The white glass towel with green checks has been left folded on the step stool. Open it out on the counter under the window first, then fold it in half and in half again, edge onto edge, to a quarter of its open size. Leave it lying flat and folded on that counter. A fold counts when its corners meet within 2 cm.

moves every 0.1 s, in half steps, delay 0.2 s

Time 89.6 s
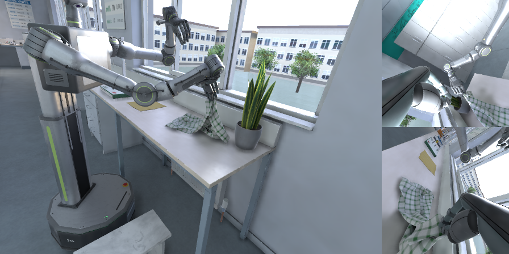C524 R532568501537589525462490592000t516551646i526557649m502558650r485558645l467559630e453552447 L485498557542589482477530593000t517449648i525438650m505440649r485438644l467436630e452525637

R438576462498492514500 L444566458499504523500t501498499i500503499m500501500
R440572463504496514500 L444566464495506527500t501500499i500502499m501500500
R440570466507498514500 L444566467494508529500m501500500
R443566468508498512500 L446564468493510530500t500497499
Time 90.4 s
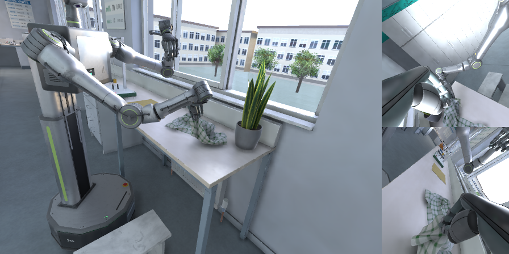C524 R512594488522593529458482589000t516552646i526557649m502558650r485558645l467559630e440576439 L465522543513596476475526593000t517449647i526437649m505440649r485438644l467436630e454546625

R491506495502500501500 Li500503499
R496500499
hold
hold
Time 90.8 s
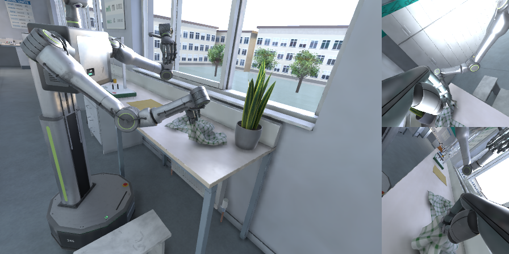C524 R509597487520593531458480589000t516552646i526557649m502558650r485558645l467559630e437580437 L463526542507596475474526593000t517449647i526437649m505440649r485438644l467436630e452551623

hold
L496498499
R500498500
hold
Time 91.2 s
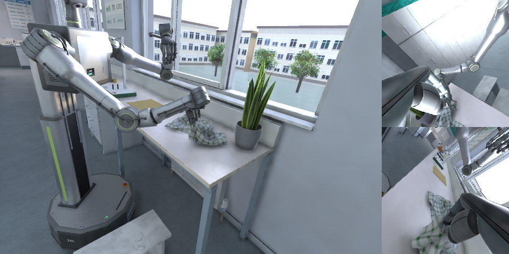C524 R509597487520593531458479589000t516552646i526557649m502558650r485558645l467559630e437580437 L463526542507597475474526593000t517449647i526438649m505440649r485438644l467436630e452551623

hold
hold
hold
hold
hold
hold
hold
hold
Lt500497499
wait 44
R498494499 L497494497
R498482499e504478501 L497482497e499490494
R497466497e504460501 L497466497e499474494
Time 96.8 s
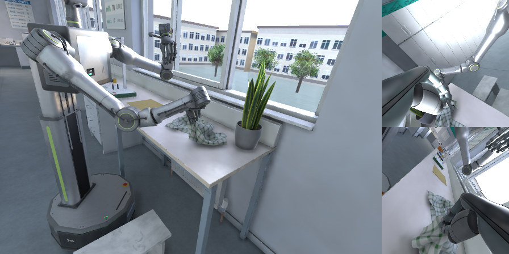C524 R509597487520593531458479588000t516552646i526557649m502558650r485558645l467559630e437579437 L462526542507597475474526593000t517449647i526438649m505440649r485438644l467436630e452551624

R497448497e504444501 L496448499e498456496
R496436499e506438499 L496436499e503444497
R496432499e508436499 L496432499e504442495
R497436497e507438501 L498436499e504446495
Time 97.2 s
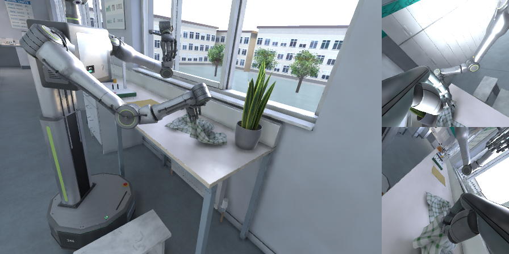C524 R509593487520593531458479588000t516552646i526557649m502558650r485558645l467559630e437574437 L463521542507597475474526593000t517449647i526438649m505440649r485438644l467436630e452546623

R497444497e506440499 L498444499e502452494
R498446499e504442501 L497446497e499454494
R497444500e504440501 L497446497e499454494
R497450500e504442501 L496450499e497458495
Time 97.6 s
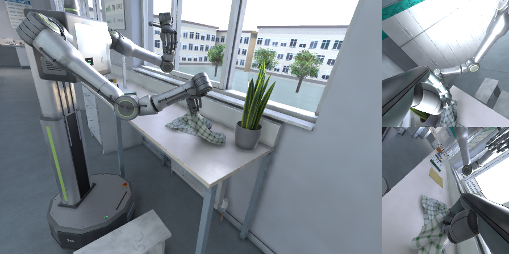C524 R509582487520593531458480589000t516552646i526557649m502558650r485558645l467559630e437564437 L463510542507597475474526593000t517449647i526438649m505440649r485438644l467436630e453535624

R496462499e502450501 L496464499e494472495
hold
L497494497
hold
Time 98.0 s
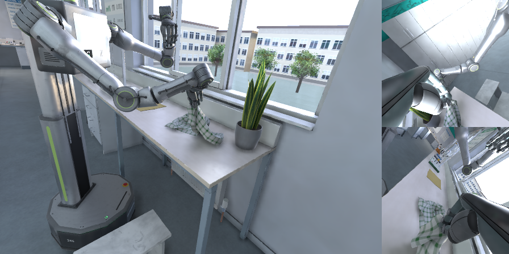C524 R509573487520593531458480588000t516552646i526557649m502558650r485558645l467559630e437555437 L462501542507597475474526593000t517449647i526438649m505440649r485438644l467436630e453527624

hold
hold
R497496497
hold
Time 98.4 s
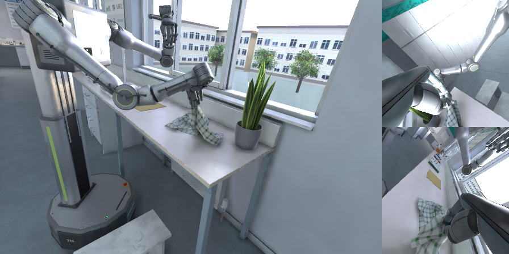C524 R509573487519593531458479588000t516552646i526557649m502558650r485558645l467559630e437554437 L463501542507597475474526593000t517449647i526438649m505440649r485438644l467436630e452526623

hold
L498512499502498501500t500499499i499500500m499499500r500498501l500498500
L500530497t500510500i501491501m499491500r499490501l499492501
L500562497506494502500t500522501i501484501m499481501r500484500l499484501
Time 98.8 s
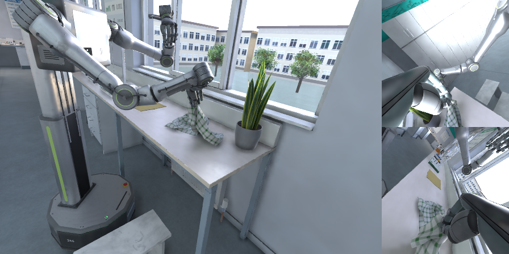C524 R509573487520593531458479588000t516552646i526557649m502558650r485558645l467559630e437554437 L462501542507597475474526593000t517449647i526438649m505440649r485438644l467436630e452526624

L501588498507492504500t500526501i500480501m500476501r500481500l500482500
L501608498510490503500i499482499m500482500r501488499
L503618497510490503500r500489500l501491499
L503624497510488503500t501502500l501493499
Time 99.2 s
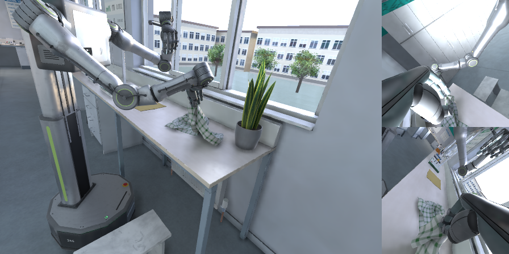C524 R509573487520593531458479588000t516552646i526557649m502558650r485558645l467559630e437554437 L463513542506597478470523593034t517471648i526420651m504419650r485421645l466419631e449535621

L503626497510488503500i500499500
L503626497512488505500t501499500
L503626497512488505500
L504626498513488503500
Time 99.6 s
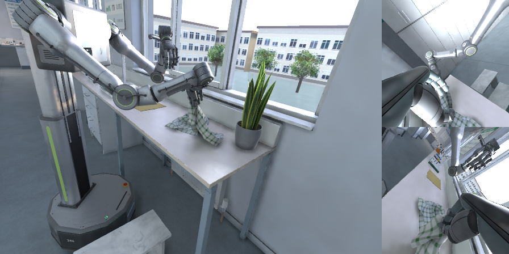C524 R509573487520593531458480589000t516552646i526557649m502558650r485558645l467559630e437554437 L464535542505599484463516592046t518476648i525413649m504413649r485413645l467411630e439556612

L504626498512488502500
L504626498512488502500
L504624498512488502500
L504622498512490502500
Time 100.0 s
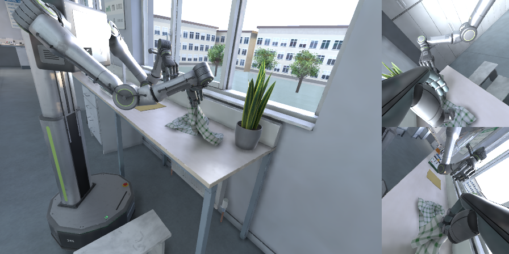C524 R509573487520593531458479588000t516552646i526557649m502558650r485558645l467559630e437554437 L465558542503600491456509590045t518475648i525413649m504413649r485413645l468410630e423575600

L507616498510490503500
L508608496
L509598495506496499500
L511588493
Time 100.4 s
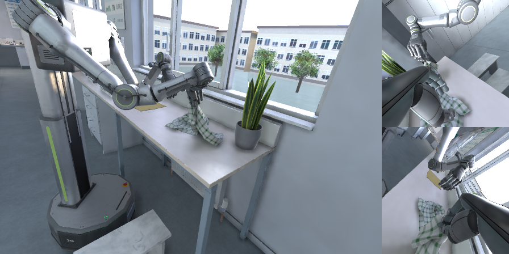C524 R509573487520593531458479588000t516552646i526557649m502558650r485558645l467559630e437554437 L466580542500600497451502587045t518475648i525413649m504413649r485413645l468410630e406587588

L511582493
L509580492
L509580492
Rt507532483 L511576493
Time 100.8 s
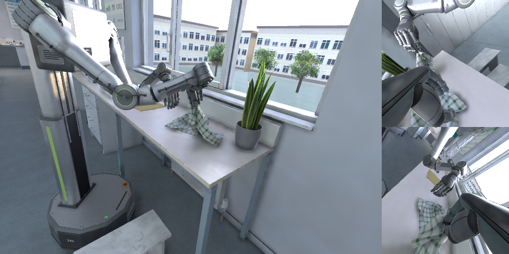C524 R509573487520593531458479588000t516552646i526557649m502558650r485558645l467559630e437554437 L469596541500600499450501586045t518475648i525413649m504413649r485413645l468410630e395592581

L511570493
L507556495
L504538495
L501520498
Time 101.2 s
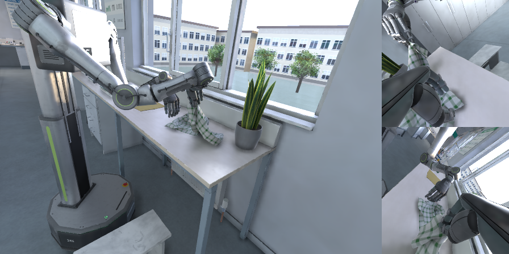C524 R509573487520593531458479588000t516552646i526557649m502558650r485558645l467559630e437554437 L471610540500600499450501586045t518475648i525413649m504413649r485413645l468410630e388594578

hold
hold
hold
hold
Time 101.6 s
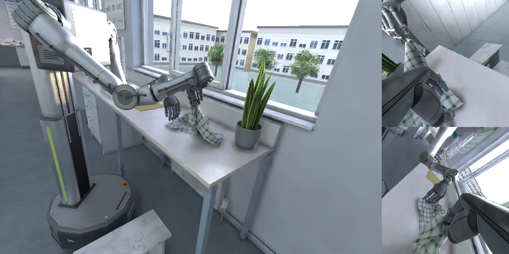C524 R509573487520593531458479588000t516552646i526557649m502558650r485558645l467559630e437554437 L471614540500600499450501586045t518475648i525413649m504413649r485413645l468410630e386594577

hold
hold
L499498502
hold
hold
L500498500
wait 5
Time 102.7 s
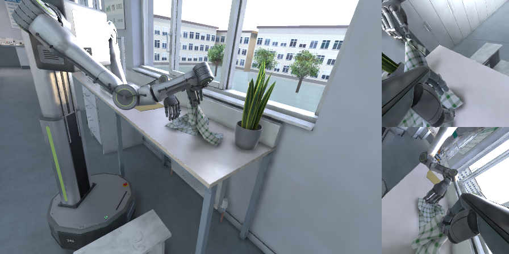C524 R509573487520593531458479588000t516552646i526557649m502559650r485558645l467559630e437554437 L472614540501600499450501586045t518475648i525413649m504413649r485413645l468410630e386594578

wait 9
L494510501500494500500t500499500i499501500r500501500l500501500
L493524499500486500500m500501500
L491538498500484500500i500501500
L493542499500488500500
L496542499
L497538500
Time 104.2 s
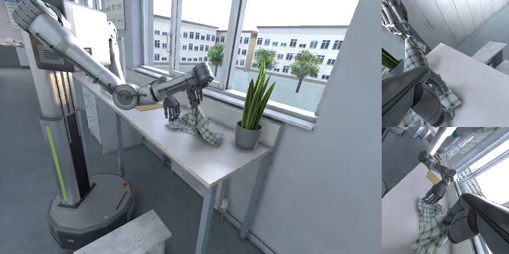C524 R509573487520593531458479588000t516552646i526557649m502559650r485558645l467559630e437554437 L471618540500600499444501583043t518475648i525414649m504414649r485413645l467411630e383595576

L497534500
L497526500
L497516500
hold
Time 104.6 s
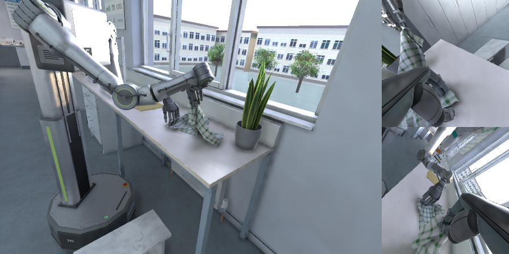C524 R509573487520593531458479588000t516552646i526557649m502559650r485558645l467559630e437554437 L471625540500600499442501582043t518475648i525414649m504414649r485414645l467411630e379596575

hold
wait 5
L497500500
L497502500
hold
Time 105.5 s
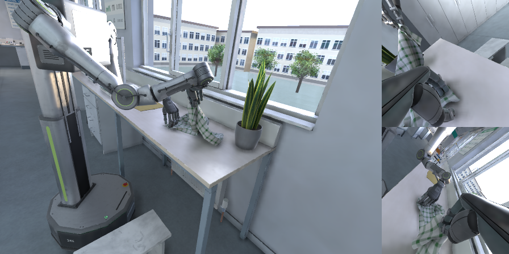C524 R509573487520593531458479588000t516552646i526557649m502559650r485558645l467559630e437554437 L470627540500600499442501582043t518475648i525414649m504414649r485414645l467411630e379596575

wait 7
L498500499
hold
hold
hold
hold
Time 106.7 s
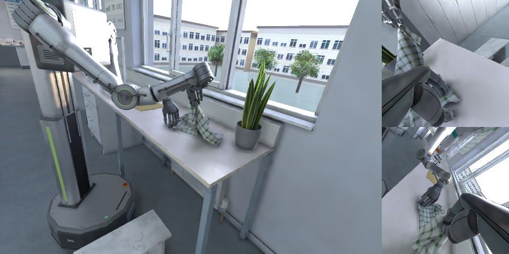C524 R509573487520593531458479588000t516552645i526557649m502559650r485558645l467559630e437554437 L470628540500600499442501582043t518475648i525414649m504414649r485414645l467411630e378596575

hold
hold
hold
Li499500500
L499500502
hold
hold
hold
hold
Li501500500
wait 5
Lt500498500i500502500m500502500r500502500l500502500
Lt500495500i500505500m500505500r500505500l500505500
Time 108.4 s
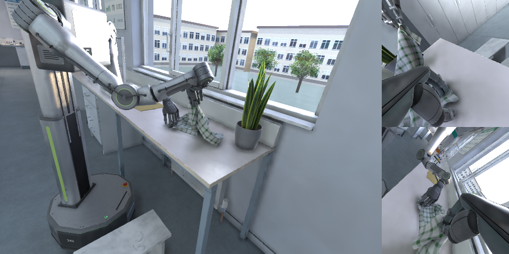C524 R509573487520593531458479588000t516552645i526557649m502559650r485558645l467559630e437554437 L471628540500600499442501582043t518475648i525414649m504414649r485414645l467411630e378596575

Ll500505500
Lt500496500i500505500m500505500r500505500l500505500
Lt500496500i500505500m500505500r500505500l500505500
Lt500496500i500505500m500505500r500505500l500505500
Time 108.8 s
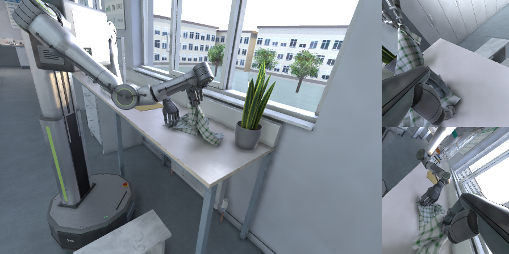C524 R509572487520593531458479588000t516552645i526557649m502559650r485558645l467559630e437554437 L471628540500600499442501582034t518470648i525418649m504419649r485418645l467416630e378596575

Lt500496500i500506500m500505500r500505500l500505500
Lt499496500i500506500m500505500r500505500l500505500
Lt499496500i500506500m500505500r500505500l500505500
Lt500496500i500506500m500505500r500505500l500505500
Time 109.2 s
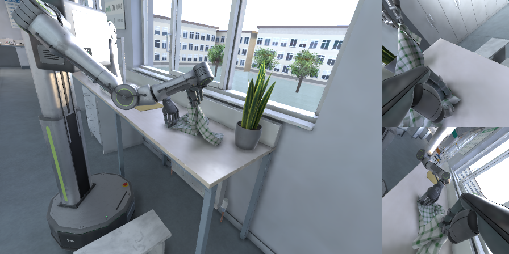C524 R509573487520593531458479588000t516552645i526557649m502559651r485558645l467559630e437554437 L471628540500600499442501582024t518466648i525424649m504425649r485424645l467422630e378596575

Lt500495500i500506500m500505500r500505500l500505500
Lt500495500i500506500m500505500r500505500l500505500
Lt500495500i500506500m500505500r500505500l500505500
L497502500t500495500i500507500m500505500r500505500l500505500
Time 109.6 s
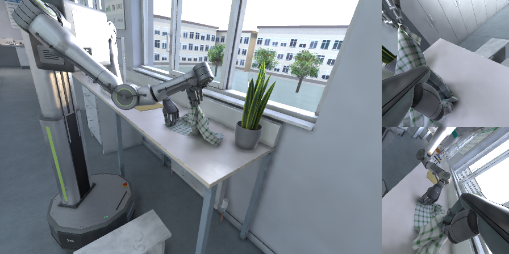C524 R509573487520593531458479588000t516552645i526557649m502559651r485558645l467559630e437554437 L471628540500600499442501582012t518461648i525431650m504431649r485430645l467428630e378596575

Lt500495500i500507500m500506500r500505500l500505500
Lt500495500i500507499m500506500r500505500l500505500
Lt500494499i500506498m500506499r500505500l500505500
Lt500496499i499504499m500501499r500505500l500505500
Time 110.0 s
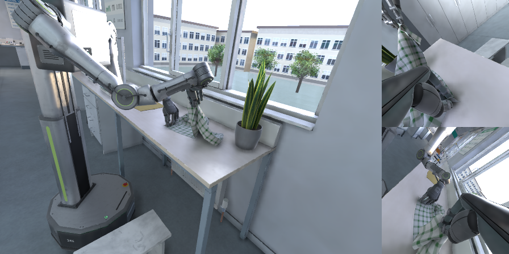C524 R509572487520593531458479588000t516552645i526557649m502559651r485558645l467559630e437554437 L471628540500600499442501582002t518457649i525437650m504437650r485436645l467435630e378596575

Lt501480493i498512495m501505497r500504500
Lt504466485i497520491m501509495
Lt505457478i497526488m501512494
hold
